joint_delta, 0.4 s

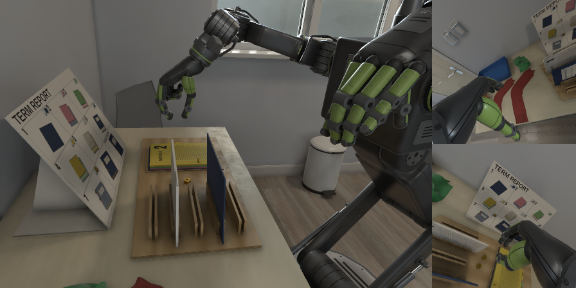R joints 107 32 -96 95 -110 85 -95, 562 -129 216, -3 5 -100, 94 -35 -4, 20, tips 15 29 124, 24 64 125, 7 65 126, -10 40 66, -21 40 59. L joints 87 59 -41 112 76 -109 42, 443 298 341, 0 0 -100, -100 0 0, 96, tips 15 12 123, 21 -106 124, 4 -106 125, -13 -107 122, -28 -104 102. Torso joints 329. Base. Camera 760 540 466, -38 -82 -43, -92 39 6

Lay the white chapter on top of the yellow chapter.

R487342489364486464464500t500500500i500500500m500500500r500500500l500500500 L499501500502500501501500 T501 B500500500
